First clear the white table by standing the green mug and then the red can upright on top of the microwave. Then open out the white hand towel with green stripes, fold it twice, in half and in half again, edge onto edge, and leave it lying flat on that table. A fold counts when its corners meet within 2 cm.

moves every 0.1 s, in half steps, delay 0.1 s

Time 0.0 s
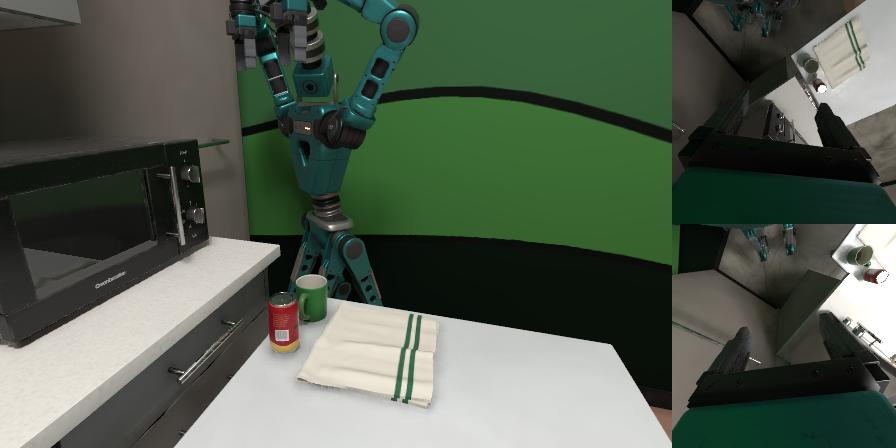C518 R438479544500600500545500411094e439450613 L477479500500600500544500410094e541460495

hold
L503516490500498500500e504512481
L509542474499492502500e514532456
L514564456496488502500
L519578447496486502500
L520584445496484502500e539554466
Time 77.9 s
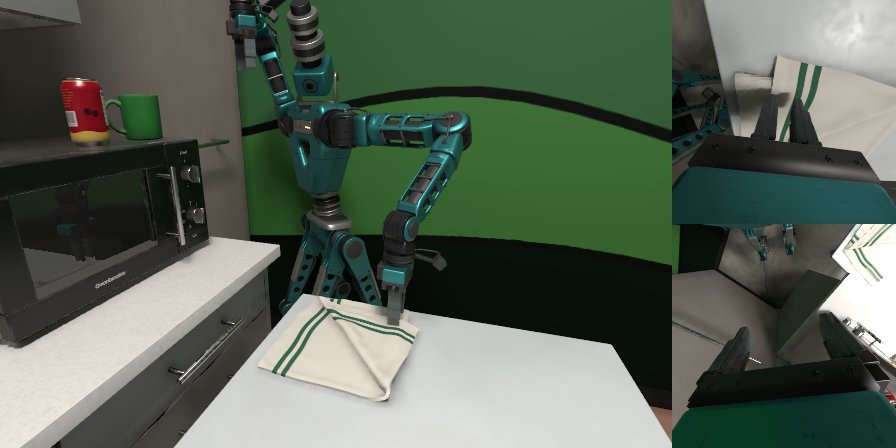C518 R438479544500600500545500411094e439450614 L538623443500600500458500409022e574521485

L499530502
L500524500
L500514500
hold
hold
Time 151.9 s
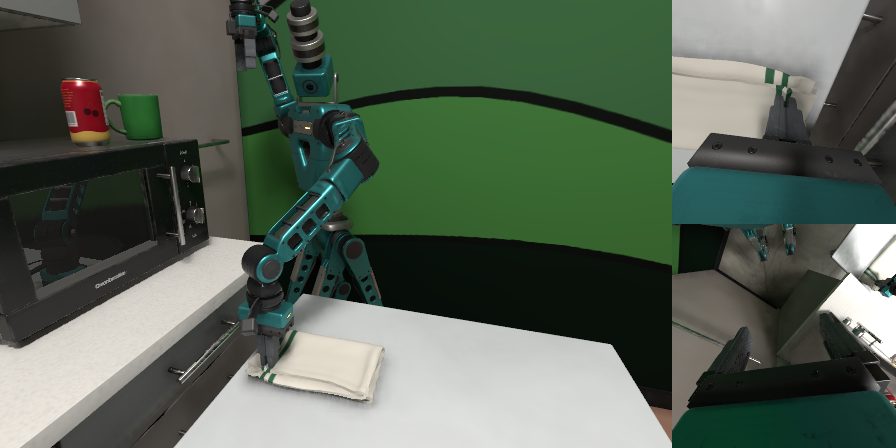C518 R438479544500600500545500411094e439450613 L469628410500600500405500532005e513533452

L504474498
L504468498
L503470500
L502472497
L503480500
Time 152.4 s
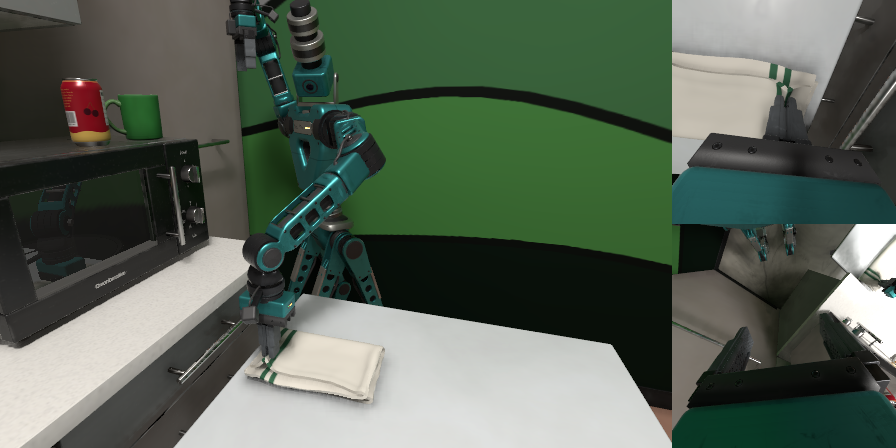C518 R438479544500600500545500411094e439450613 L470620409500600500405500532005e518529452

hold
L500498500
hold
hold
hold
L499510494
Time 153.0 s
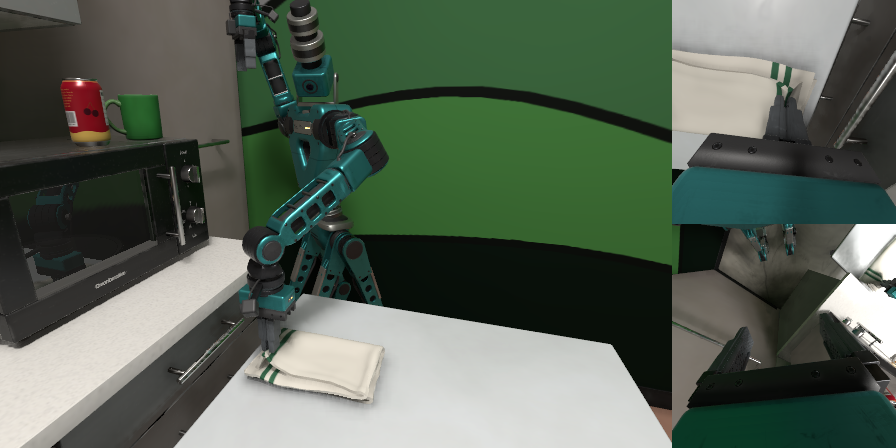C518 R438479544500600500545500411094e439450613 L470618409500600500405500532005e518529452

L499522492
L500524490
L501522491
L503520492
L502520494500500500519e484506501
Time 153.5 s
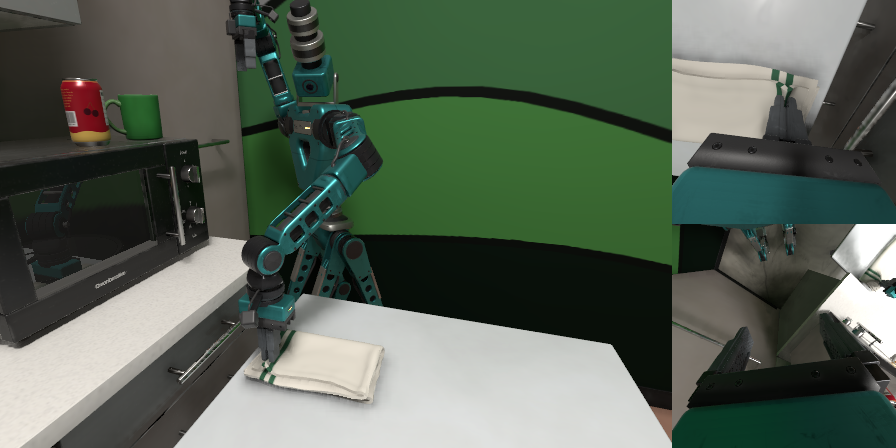C518 R438479544500600500545500411094e439450613 L470623407500600500405500532005e515531452

L501512496
hold
hold
hold
hold
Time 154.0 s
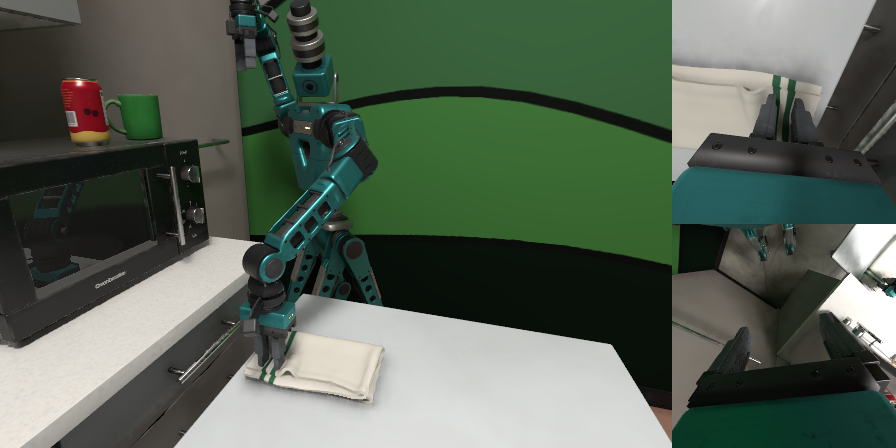C518 R438479544500600500545500411094e439450613 L471626406500600500405500532024e513532452

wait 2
L496488502
L493476503
L496462502
L500452500
L500456500
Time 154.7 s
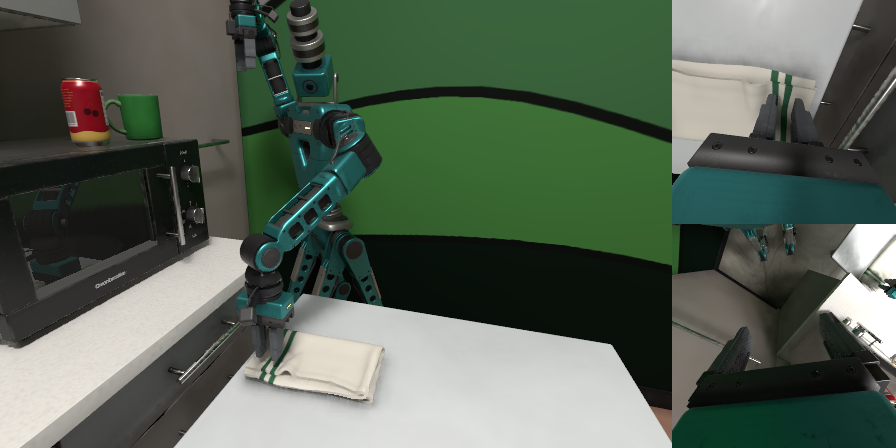C518 R438479544500600500545500411094e439450613 L470618407500600500405500532024e516528452

L500466500
L500482500
hold
hold
L516480499500500500540
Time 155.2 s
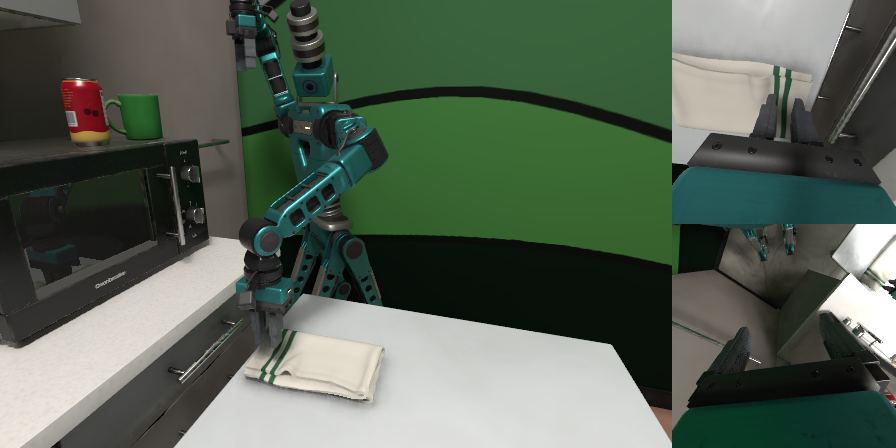C518 R438479544500600500545500411094e439450613 L470613407500600500405500532024e518527452

L536458499500500500540
L556444498500500500540
L568444498500500500540
L581452497500500500540
L587460496500500500540
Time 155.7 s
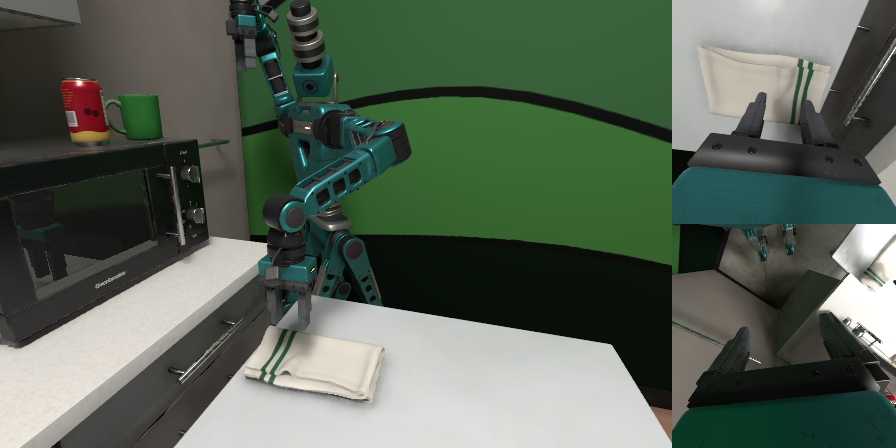C518 R438479544500600500545500411094e439450613 L486600406500600499405500532057e536523456

L588464497502500501537
L590466496
L591468497501500498500
L586470498
L567476496e534510525
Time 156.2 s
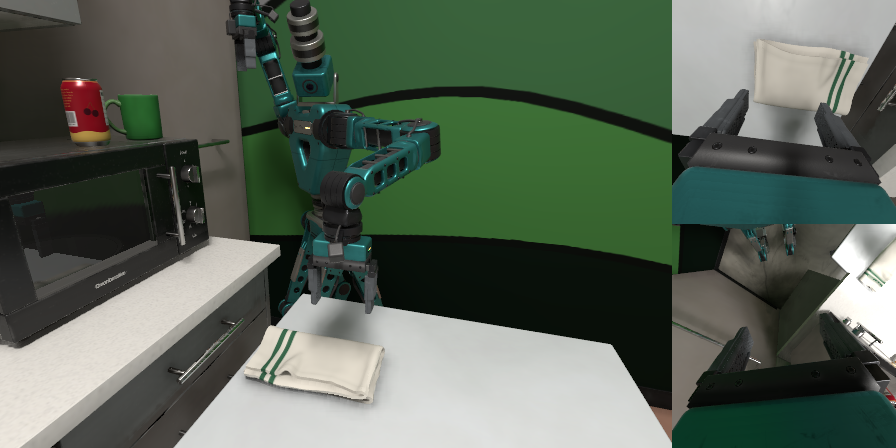C518 R438479544500600500545500411094e439450613 L510590405500600500405500532094e553523464

L547484497
L524492500
hold
L500500500
hold
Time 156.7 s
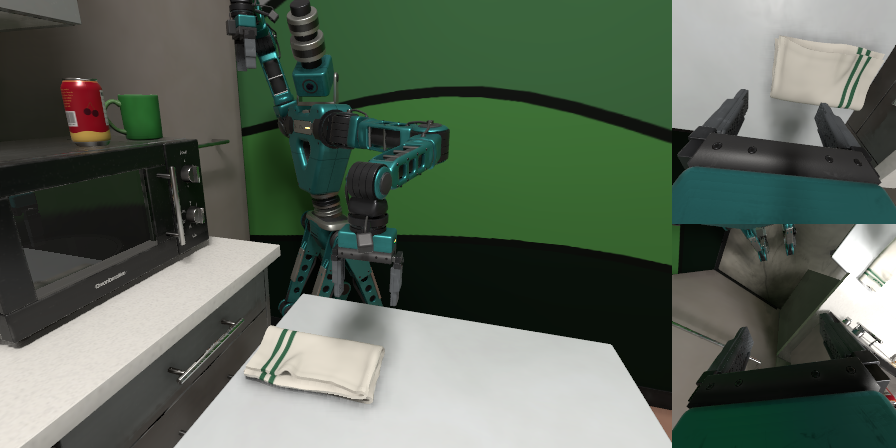C518 R438479544500600500545500411094e439450613 L517588405500600500405500532094e556525466

hold
hold
hold
hold
hold
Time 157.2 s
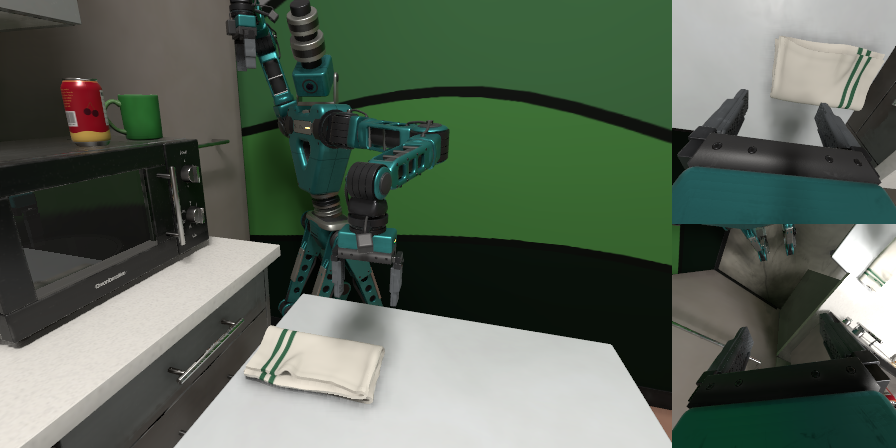C518 R438479544500600500545500411094e439450613 L517588405500600500405500532094e556525466

hold
hold
hold
hold
hold
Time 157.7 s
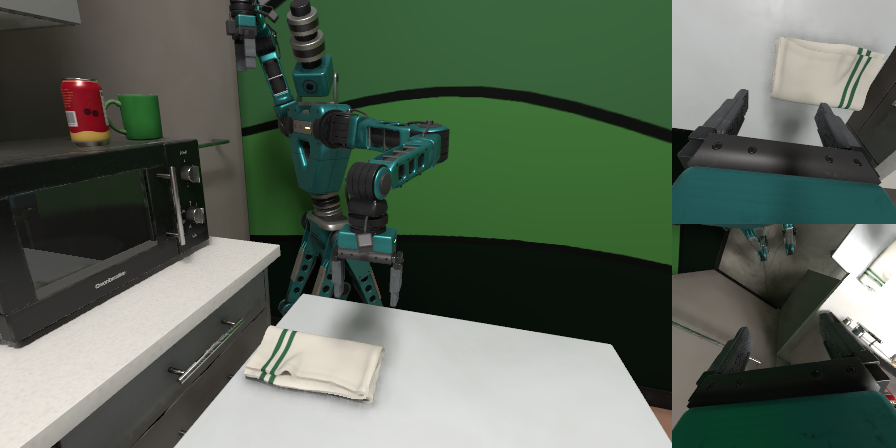C518 R438479544500600500545500411094e439450613 L517588405500600500405500532094e556525466

done
